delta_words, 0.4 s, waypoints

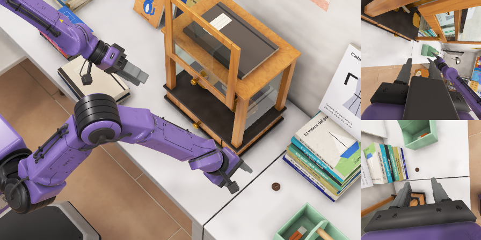R 155 1524 713, 52 85 9, -63 46 -62, 52. L -124 1399 961, 81 52 -27, 39 -82 -41, 45. Camera 1725, -1 86 51, 100 1 0

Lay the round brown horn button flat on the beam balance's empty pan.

R right 54 down 67 away 30 tipnear 22 ccw 26 tipright 23 L left 9 down 1 away 6 tipaway 0
